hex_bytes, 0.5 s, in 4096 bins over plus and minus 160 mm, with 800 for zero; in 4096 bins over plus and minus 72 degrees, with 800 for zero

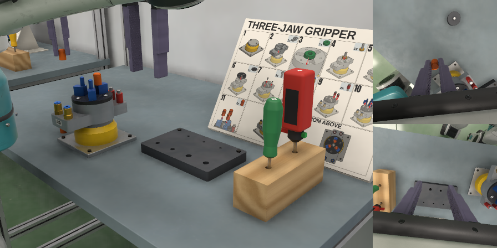R -75 183 749, 0 100 0, -70 0 71, 60. L -332 215 1090, 1 100 2, 97 -1 24, 17. Base. Camera 414, -1 37 93, 100 3 0

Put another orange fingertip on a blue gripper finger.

8476FB81080080080088955F8CB6F4800800800FF6800800800
